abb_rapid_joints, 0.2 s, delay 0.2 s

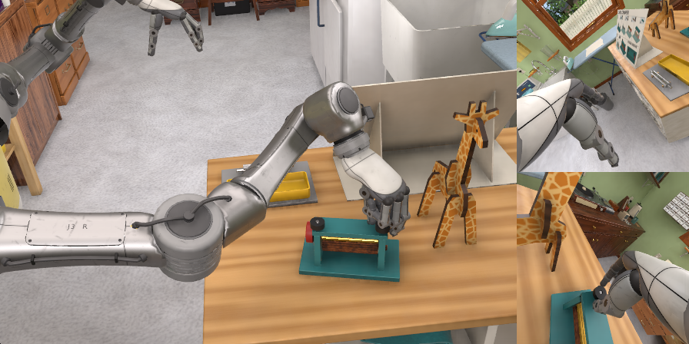R joints 76 24 -55 62 36 -107 99, 816 -168 114, -1 1 -100, 51 -86 -1, 17, tips 15 27 135, 17 75 135, 7 47 80, -11 43 71. L joints 15 82 22 130 82 -96 40, 490 463 266, 0 0 -100, -100 0 0, 104, tips 9 10 133, 25 -112 135, 6 -113 135, -11 -113 131. Torso joints 644. Camera 510 -903 758, 10 83 -55, 98 -17 -8
T_ROB_R: MoveAbsJ [76.5,23.7,-55.1,61.7,36.4,-107.3,99.2], vmax, fine, tool0;
T_ROB_R: g_MoveTo 17.3;
T_ROB_R: Set_thumb [14.7,27.3,134.7];
T_ROB_R: Set_index [16.6,74.8,135.5];
T_ROB_R: Set_middle [6.8,46.8,80.0];
T_ROB_R: Set_ring [-10.8,43.2,71.2];
T_ROB_L: MoveAbsJ [14.9,81.6,22.2,129.8,81.8,-95.7,40.0], vmax, fine, tool0;
T_ROB_L: g_MoveTo 103.7;
T_ROB_L: Set_thumb [8.8,9.9,133.1];
T_ROB_L: Set_index [24.9,-112.5,134.8];
T_ROB_L: Set_middle [6.5,-112.6,135.3];
T_ROB_L: Set_ring [-11.4,-113.3,131.3];
Set_torso [643.9];

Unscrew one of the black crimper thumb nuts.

T_ROB_R: MoveAbsJ [76.5,23.6,-55.1,61.6,36.4,-107.3,99.1], vmax, fine, tool0;
T_ROB_R: g_MoveTo 10.2;
T_ROB_R: Set_thumb [15.7,33.3,134.7];
T_ROB_R: Set_index [16.6,69.8,135.5];
T_ROB_R: Set_middle [6.8,47.0,80.2];
T_ROB_R: Set_ring [-10.8,43.5,70.9];
